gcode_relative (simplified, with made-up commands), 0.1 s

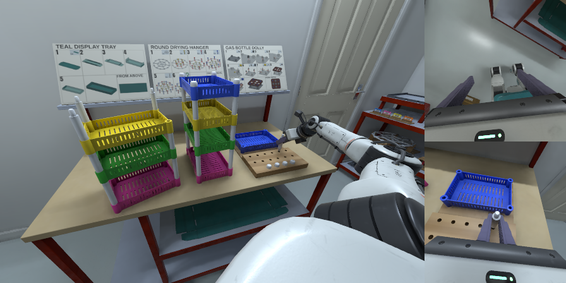R 310 -897 91, 57 -41 -71, -57 -82 0, 18. L 281 117 232, 0 0 -100, 0 -100 0, 128. Base. Head -51 30. Camera 127 -70 529, 55 -67 -50, -77 -63 0

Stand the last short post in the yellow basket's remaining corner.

T1 G91 G1 X-0.4 Y0.4 Z9.5 A0.0 B0.0 C0.0 S0.4
